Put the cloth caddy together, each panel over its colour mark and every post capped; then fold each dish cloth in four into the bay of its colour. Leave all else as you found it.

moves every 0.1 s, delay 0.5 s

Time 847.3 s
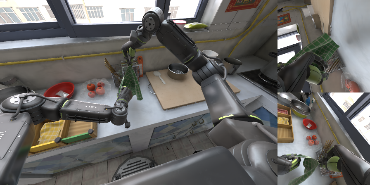C548 R487571359500600500414500551000t515542626i525549625m507549626r490543556l478542551e569560322 L471612341440541568425500434019t515470625i524436626m506436625r490460566l479461560e409568285 E485548

L506489492495500495500
L506489493495500495500e500492501
L506490493496500496500t501503500i500498500m500498500
L505492495497500497500
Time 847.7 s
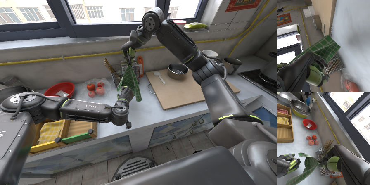C548 R487570359500600500414500551000t515542626i525549625m507549626r490543556l478542551e568559322 L473610339441545567425500434025t515473624i524433626m506433625r490460566l479461560e410567285 E485548

L503495497497500498500
L501496498
hold
hold
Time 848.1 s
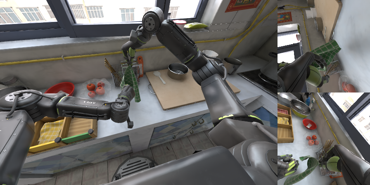C548 R487571359500600500414500551000t515542626i525549625m507549626r490543556l478542551e568560322 L476606336445554563425500434031t515476624i524430626m506430625r490460566l479461560e410565286 E485548

hold
hold
hold
hold
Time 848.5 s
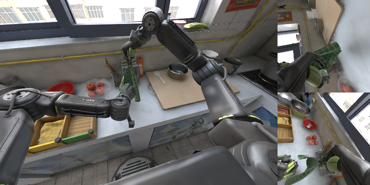C548 R487571359500600500414500551000t515542626i525549625m507549626r490543556l478542551e569560322 L477605336445556562425499434033t515478624i524429626m506429625r490460566l479461560e410564286 E485548

hold
hold
hold
hold
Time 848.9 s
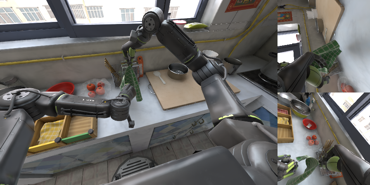C548 R487571359500600500414500551000t515542626i525549625m507549626r490543556l478542551e569560322 L477605336445556562425499434033t515478624i524429626m506429625r490460566l479461560e410564286 E485548

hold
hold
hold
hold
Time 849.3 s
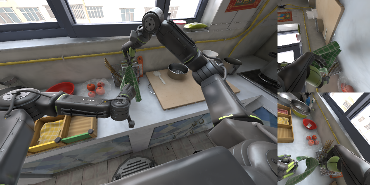C548 R487571359500600500414500551000t515542626i525549625m507549626r490543556l478542551e569560322 L477605336445556562425499434033t515478624i524429626m506429625r490460566l479461560e410564286 E485548

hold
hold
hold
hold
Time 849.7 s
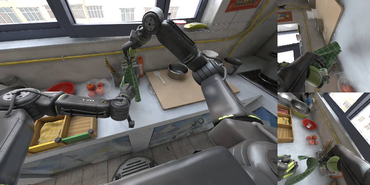C548 R487571359500600500414500551000t515542626i525549625m507549626r490543556l478542551e569560322 L477605336445556562425499434033t515478624i524429626m506429625r490460566l479461560e410564286 E485548

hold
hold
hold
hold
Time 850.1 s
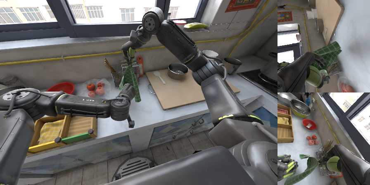C548 R487571359500600500414500551000t515542626i525549625m507549626r490543556l478542551e569560322 L477605336445556562425499434033t515478624i524429626m506429625r490460566l479461560e410564286 E485548

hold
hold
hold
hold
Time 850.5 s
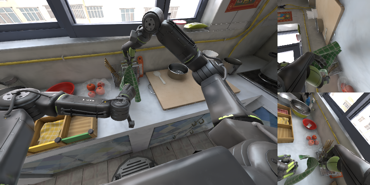C548 R487571359500600500414500551000t515542626i525549625m507549626r490543556l478542551e569560322 L477605336445556562425499434033t515478624i524429626m506429625r490460566l479461560e410564286 E485548

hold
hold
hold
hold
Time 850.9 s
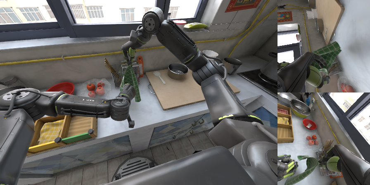C548 R487571359500600500414500551000t515542626i525549625m507549626r490543556l478542551e569560322 L477605336445556562425499434033t515478624i524429626m506429625r490460566l479461560e410564286 E485548

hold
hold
L500498501
L501496504
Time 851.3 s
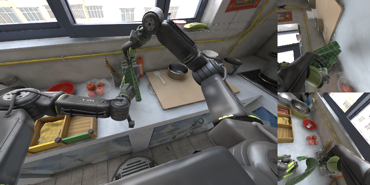C548 R487571359500600500414500551000t515542626i525549625m507549626r490543556l478542551e569560322 L477605336445556562425499434033t515478624i524429626m506429625r490460566l479461560e410564286 E485548

L502493508
L503492510
L503492511
L502494511t500499500i499501500m500501500
L498497511t500494499i499504499m500503499r500500499l500500499
L495501511t500499500i500501500m500501500r500501500
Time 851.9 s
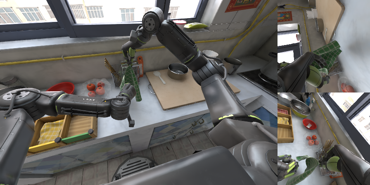C548 R487571359500600500414500551000t515542626i525549625m507549626r490543556l478542551e569560322 L477604338445556562425499434033t515478624i524429626m506429625r490460566l479461560e410563286 E485548

L493505510t500494499i500503499m500503499r500500499
L492506509t500498500i500503500m500504500r500500501l501500500
L494504506t500492500i500504500
L496503503t500498501m500504501
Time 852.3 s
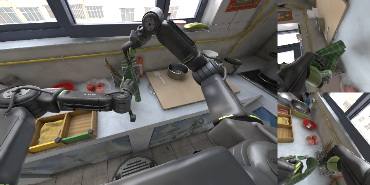C548 R487571359500600500414500551000t515542626i525549625m507549626r490543556l478542551e568560322 L478602343445556562425499434032t515477624i524430626m506430625r490460566l479461560e411562287 E485548

L496502499t500498500i500504500m500504500
L496502495t500497500i500504500m500505500e495499498
L496502493i500504500e496500498
L495502494t500495499i500501500m500502499r500500499e497501498
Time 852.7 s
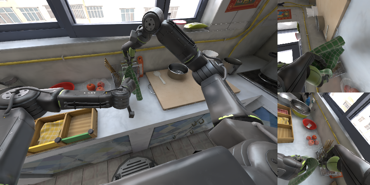C548 R487571359500600500414500551000t515542626i525549625m507549626r490543556l478542551e569560322 L475604347445556562425499434023t515472624i523434625m506434625r490460566l479461559e410563286 E485548

L495503494t501487496i499505498m500506497r500500497l500500498e495503497
L495504494t501483494i499508497m499508497e495503497
L495504494r500500497l501500497e495503497
L496504494t501493498r500500497e497502498
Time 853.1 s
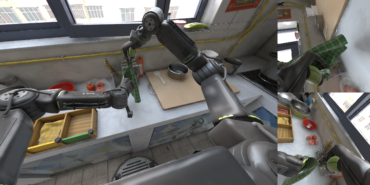C548 R487571359500600500414500551000t515542626i525549625m507549626r490543556l478542551e569559322 L474606347445556562425500434014t516468624i524438625m506439625r490460566l479461559e408563285 E485548

L496503494t501496499i499502500r500500497l501499497
L497502495t500498500i500501500m500502500r500500497
Lt500500501i500501500m500501500r500500497l500500498
Lt500502501i500500501l500500498
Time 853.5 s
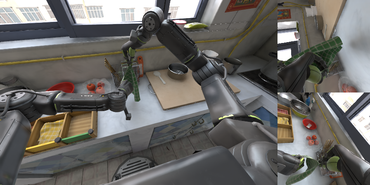C548 R487570359500600500414500551000t515542626i525549625m507549626r490543556l478542551e569560322 L472607345445556562425500434000t516456621i523443623m506444623r490460564l479461558e407565284 E485548

Lt500503501m501501501r500499498l500499499
Lr499498499l500499500
Lt500502501r499499501l500499501
Lt500502501i501500500r500500502l500500502
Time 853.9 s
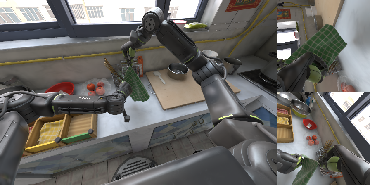C548 R487571359500600500414500551000t515542626i525549625m507549626r490543556l478542551e569560322 L471609343445556562425500434000t515457622i523443624m506444624r490460560l479460554e406565283 E485548

Lr500500503l500501503
Lr500500503
Ll500501502
Lr500500502
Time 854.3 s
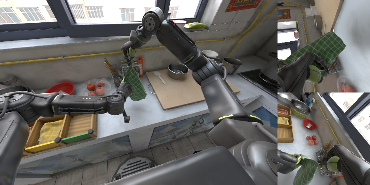C548 R487570359500600500414500551000t515542626i525549625m507549626r490543556l478542551e569559322 L471609343445556562425499434001t515460623i523443625m506444625r490459558l479460553e406565283 E485548

Ll501500501
Lt500501500l501500501
Lr500500501
Ll500500501
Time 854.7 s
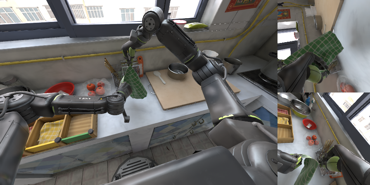C548 R487570359500600500414500551000t515542626i525549625m507549626r490543556l478542551e569559322 L471609343445556562425499434003t515462624i524443625m507444625r490459562l478461556e406565283 E485548

hold
hold
hold
hold
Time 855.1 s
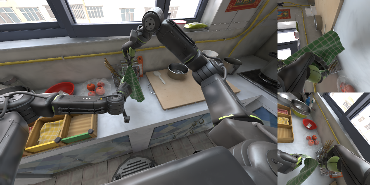C548 R487570359500600500414500551000t515542626i525549625m507549626r490543556l478542551e569559322 L471609343445556562425499434003t515462624i524443625m507444625r490459564l479461557e406565283 E485548

hold
Lr500500501
hold
hold
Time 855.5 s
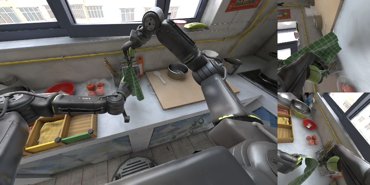C548 R487570359500600500414500551000t515542626i525549625m507549626r490543556l478542551e569559322 L471609343445556562425499434004t515463624i524443625m507444625r490459564l479461558e406565283 E485548

hold
hold
hold
hold
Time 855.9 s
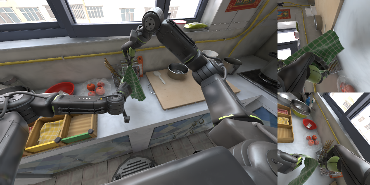C548 R487570359500600500414500551000t515542626i525549625m507549626r490543556l478542551e569559322 L471609343445556562425499434004t515463624i524443625m507444625r490459565l479461558e406565283 E485548

hold
hold
hold
hold
